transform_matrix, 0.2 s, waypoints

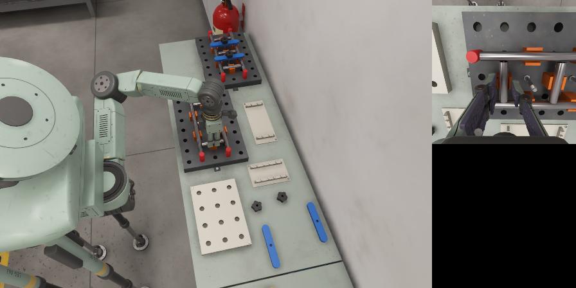R 576 185 82, 0 0 -100, 0 100 0, 26. Base. Camera 462 -431 1006, 11 54 -84, 98 -20 0
matrix: -1.000 0.000 0.000 0.576 0.000 1.000 -0.005 0.185 0.000 -0.005 -1.000 0.082; gripper: 0.026
base: 0.000 0.000 0.000

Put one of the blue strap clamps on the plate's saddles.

matrix: -1.000 0.026 0.000 0.579 0.026 1.000 -0.005 0.176 0.000 -0.005 -1.000 0.095
